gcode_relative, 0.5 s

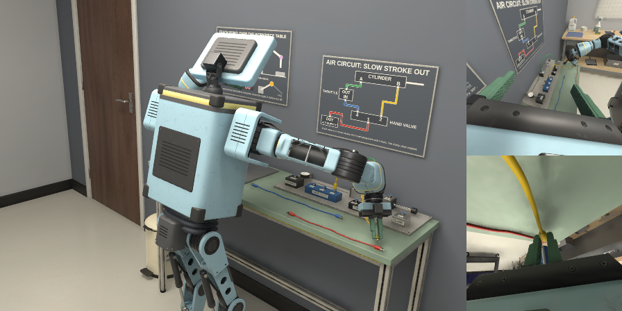R 309 -608 33, -38 -41 -83, 73 -69 1, 12. L 390 158 498, 34 -88 -32, -93 -26 -26, 110. Base. Camera -1138 -1263 812, 68 66 -31, 70 -71 2

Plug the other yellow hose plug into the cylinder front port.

T1 G91 G1 X84.1 Y28.6 Z69.8 A14.5 B-25.4 C-1.0 S0.3
